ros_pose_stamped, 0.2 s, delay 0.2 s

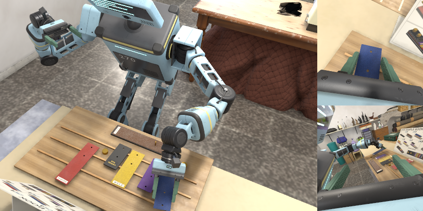R 381 -208 1080, 34 94 -7, 94 -34 -4, 110. L 754 419 836, 68 16 -71, 23 -97 0, 57. Camera 1271 534 1723, -71 -23 -67, -38 92 8
right_pose: {position: {x: 0.3808, y: -0.2077, z: 1.0799}, orientation: {x: -0.605, y: -0.411, z: -0.550, w: 0.403}}
right_gripper: {position: 0.1100}
left_pose: {position: {x: 0.7544, y: 0.4192, z: 0.8359}, orientation: {x: -0.920, y: -0.107, z: -0.375, w: 0.044}}
left_gripper: {position: 0.0567}

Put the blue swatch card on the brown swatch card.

right_pose: {position: {x: 0.3807, y: -0.2077, z: 1.0799}, orientation: {x: -0.606, y: -0.410, z: -0.551, w: 0.402}}
left_pose: {position: {x: 0.7179, y: 0.3826, z: 0.8381}, orientation: {x: -0.894, y: -0.246, z: -0.361, w: 0.100}}
left_gripper: {position: 0.0467}
